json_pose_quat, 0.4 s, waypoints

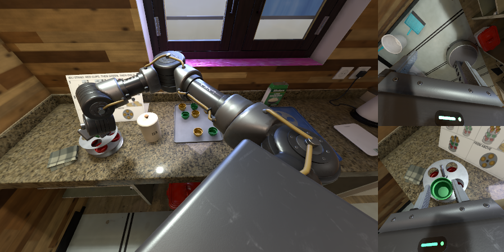R 658 -5 188, 75 17 -64, 23 -97 1, 51. L 337 459 241, 0 0 -100, 0 -100 0, 110. Base. Head -43 47. Camera 108 -54 603, 50 -47 -73, -68 -73 0
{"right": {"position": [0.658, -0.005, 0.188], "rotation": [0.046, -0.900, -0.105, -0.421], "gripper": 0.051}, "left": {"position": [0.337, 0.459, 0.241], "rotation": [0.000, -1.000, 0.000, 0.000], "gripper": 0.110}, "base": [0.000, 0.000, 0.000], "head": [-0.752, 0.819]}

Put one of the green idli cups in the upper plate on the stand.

{"right": {"position": [0.674, 0.030, 0.164], "rotation": [0.049, -0.899, -0.108, -0.422], "gripper": 0.042}, "left": {"position": [0.337, 0.458, 0.242]}, "base": [0.000, 0.000, -0.001], "head": [-0.750, 0.820]}
